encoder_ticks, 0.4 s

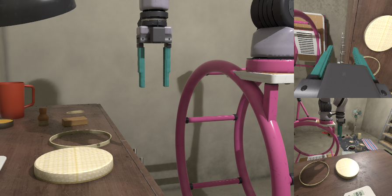R joints 79 26 -2 130 -5 28 -90, 291 -513 203, 0 0 -100, 0 -100 0, 52. Camera 1027 -731 275, -95 26 -15, 26 97 0
2947,2346,2028,3523,1993,2369,1025,52

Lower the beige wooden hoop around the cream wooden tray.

3041,2391,2034,3473,1984,2373,943,47
